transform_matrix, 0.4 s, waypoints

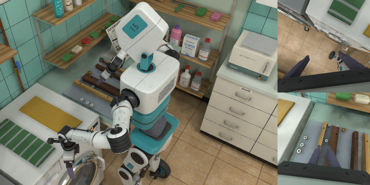R 470 -66 920, 51 8 -85, 16 -99 0, 30. L 149 517 947, 0 0 -100, 64 -76 -1, 128. Base. Camera -519 990 2254, 38 -60 -71, -82 -57 5
right matrix: 0.843 0.160 0.513 0.470 0.138 -0.987 0.081 -0.066 0.519 0.003 -0.855 0.920; gripper: 0.030
left matrix: 0.765 0.644 -0.005 0.149 0.644 -0.765 0.005 0.517 0.000 -0.006 -1.000 0.947; gripper: 0.128
base: 0.000 0.000 0.000

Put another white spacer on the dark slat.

right matrix: 0.717 0.361 0.596 0.441 0.279 -0.932 0.230 0.062 0.639 0.001 -0.769 0.878
left matrix: 0.765 0.644 -0.005 0.149 0.644 -0.765 0.004 0.517 -0.001 -0.006 -1.000 0.947
